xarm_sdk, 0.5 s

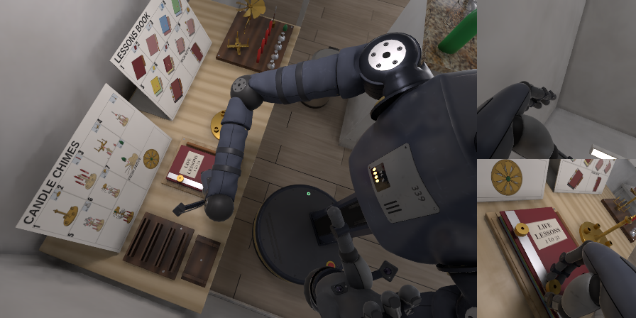R 464 -166 52, 0 0 -100, 1 -100 0, 14, tips 14 31 124, 24 59 125, 6 62 125, -10 43 56, -22 42 51. L 319 82 620, 16 -70 70, -3 -71 -70, 96, tips 15 12 123, 21 -106 124, 4 -106 125, -13 -107 122, -28 -104 102. Camera 462 65 898, -12 -35 -93, -98 20 6
right.set_servo_cartesian([463.7, -166.2, 51.8, -179.8, 0.1, 0.8])
right.set_gripper_position(128)
right.move_thumb(14.0, 30.8, 124.1)
right.move_index(23.8, 58.8, 124.8)
right.move_middle(6.2, 61.7, 125.4)
right.move_ring(-10.4, 43.3, 55.6)
right.move_little(-22.0, 41.5, 51.0)
left.set_servo_cartesian([319.2, 82.4, 619.8, -45.1, -8.0, -174.6])
left.set_gripper_position(850)
left.move_thumb(15.1, 12.0, 123.1)
left.move_index(21.1, -105.6, 124.2)
left.move_middle(4.0, -106.2, 125.3)
left.move_ring(-12.6, -106.9, 121.5)
left.move_little(-28.1, -104.4, 102.2)

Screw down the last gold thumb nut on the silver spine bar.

right.set_servo_cartesian([464.3, -165.7, 52.5, -180.0, 0.1, 46.4])
right.set_gripper_position(276)
right.move_thumb(14.5, 22.3, 124.2)
right.move_index(23.9, 68.4, 124.9)
right.move_middle(6.1, 69.6, 124.9)
right.move_ring(-9.9, 40.8, 58.6)
right.move_little(-21.5, 39.5, 53.0)
left.set_servo_cartesian([318.9, 82.3, 619.8, -45.1, -8.0, -174.6])
